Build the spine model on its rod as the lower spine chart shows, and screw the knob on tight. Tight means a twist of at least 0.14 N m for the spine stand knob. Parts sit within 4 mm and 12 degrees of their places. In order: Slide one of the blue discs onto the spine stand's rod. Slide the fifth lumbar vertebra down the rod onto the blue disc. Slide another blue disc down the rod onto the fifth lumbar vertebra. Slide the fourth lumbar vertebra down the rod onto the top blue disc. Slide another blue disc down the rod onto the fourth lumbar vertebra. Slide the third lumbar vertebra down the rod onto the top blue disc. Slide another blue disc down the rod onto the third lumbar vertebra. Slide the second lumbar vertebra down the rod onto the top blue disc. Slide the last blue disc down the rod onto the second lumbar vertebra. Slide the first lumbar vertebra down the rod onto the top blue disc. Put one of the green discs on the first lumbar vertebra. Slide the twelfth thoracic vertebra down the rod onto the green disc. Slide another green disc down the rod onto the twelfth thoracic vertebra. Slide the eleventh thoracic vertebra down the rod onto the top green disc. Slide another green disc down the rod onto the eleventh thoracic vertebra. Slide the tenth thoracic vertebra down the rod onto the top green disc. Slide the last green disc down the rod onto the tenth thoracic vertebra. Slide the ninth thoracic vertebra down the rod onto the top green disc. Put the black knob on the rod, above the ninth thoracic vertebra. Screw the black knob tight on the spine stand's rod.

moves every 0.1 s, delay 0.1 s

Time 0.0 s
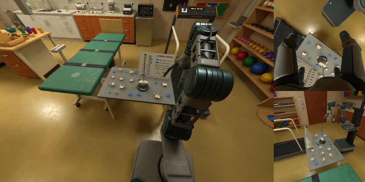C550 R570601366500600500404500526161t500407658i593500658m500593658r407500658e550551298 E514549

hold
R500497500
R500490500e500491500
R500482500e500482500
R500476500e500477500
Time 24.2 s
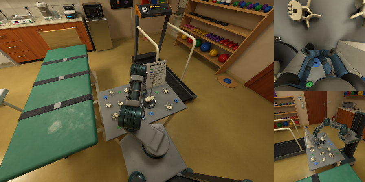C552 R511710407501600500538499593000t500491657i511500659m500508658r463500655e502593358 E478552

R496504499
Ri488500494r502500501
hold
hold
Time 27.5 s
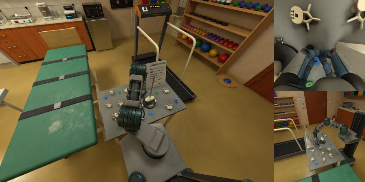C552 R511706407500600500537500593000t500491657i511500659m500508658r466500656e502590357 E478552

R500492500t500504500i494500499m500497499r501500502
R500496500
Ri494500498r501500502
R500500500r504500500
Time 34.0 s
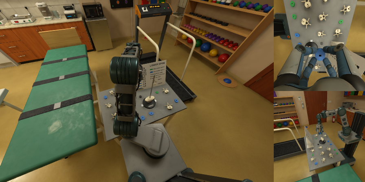C552 R496630384500600501538499593035t500476658i528500658m500530657r475500657e489553311 E478552

R508452488m501481492
R512453489499502500500m502481492
R518453490m502481492
R522460491m502481492
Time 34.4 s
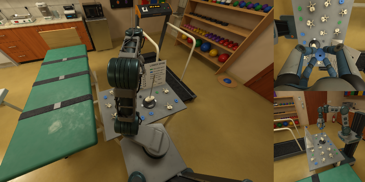C552 R500610378500600500540499592035t500477658i528500658m500530657r475500657e490551307 E478552

R525471494499501500500m502480492
R523483496m502480492
R517492498m502480492
R510497499500500500500m502480492
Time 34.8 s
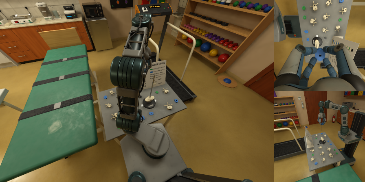C552 R509599376500600500541500591035t500477658i528500658m500530657r475500657e493550307 E478552

Rm502480492
Rm502480492
Rm502480492
Rm502480492
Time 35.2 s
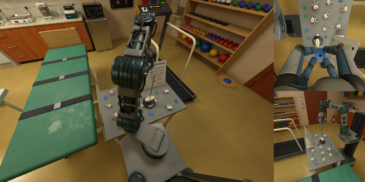C552 R511599375500600500541500591035t500477658i528500658m500530657r475500657e493550307 E478552

Rm502480491
Rm502480491
Rm502480491
R503499500m502480492
R507499501m502480492
R512498502m502480491
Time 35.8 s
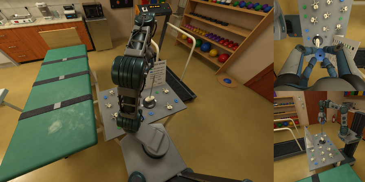C552 R512599376500600500541500591035t500477658i528500658m500530657r475500657e494550308 E478552

R517498502m503480491e504504507
R523496502t500512495i480501491m503480491r517501492
R527495502i480501491m503480491r517501492
R530495503i480501491m503480491r517501492
